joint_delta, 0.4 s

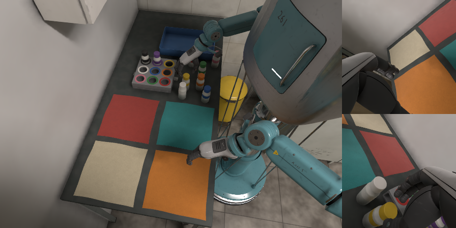R joints -28 13 4 110 17 -44 -5, 281 -290 120, 0 0 -100, 100 7 0, 44, tips 14 18 124, 22 76 125, 4 77 126. L joints 15 47 -61 122 2 -65 61, 334 170 203, 0 0 -100, -98 19 0, 96, tips 15 12 123, 21 -106 124, 4 -106 125. Torso joints 553. Base. Camera 506 400 885, -11 -53 -84, -98 21 0

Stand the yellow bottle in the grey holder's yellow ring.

R511498491452502537491501t500500500i500500500m500500500 B500500500
